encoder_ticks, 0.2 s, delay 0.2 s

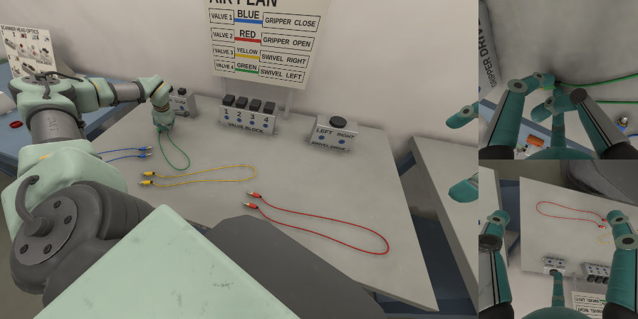R joints 123 31 -76 105 -106 140 121, 363 -121 385, 0 0 -100, 0 100 0, 142, tips 0 -82 147, 71 41 147, -71 41 147. L joints 106 83 -127 83 -128 76 -123, 403 690 15, 11 33 -94, -31 -89 -34, 23, tips 0 -28 103, 13 -7 146, -13 -7 146. Torso joints 305. Base. Head 36 49. Camera 87 49 536, 52 39 -76, 59 -80 0
3448,2395,1179,3247,839,3639,3427,142,0,-82,147,71,41,147,-71,41,147,3257,2989,608,2992,596,2912,646,23,0,-28,103,13,-7,146,-13,-7,146,305,0,0,2048,2463,2609

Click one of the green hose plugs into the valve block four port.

3448,2395,1179,3247,839,3639,3427,142,0,-82,147,71,41,147,-71,41,147,3258,2989,608,2992,595,2912,646,4,0,-28,103,-5,0,133,5,0,133,305,0,0,2048,2463,2609
